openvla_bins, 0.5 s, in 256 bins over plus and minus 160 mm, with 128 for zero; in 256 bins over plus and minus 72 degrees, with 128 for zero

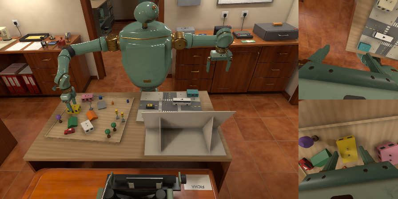R -513 43 1226, 4 79 61, 1 -61 79, 64. L 429 -188 1154, 4 79 61, -100 2 5, 110. Base. Camera 812, -4 -79 -61

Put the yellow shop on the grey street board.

128 137 134 128 128 128 149 128 128 128 128 128 128 255 128 128 128
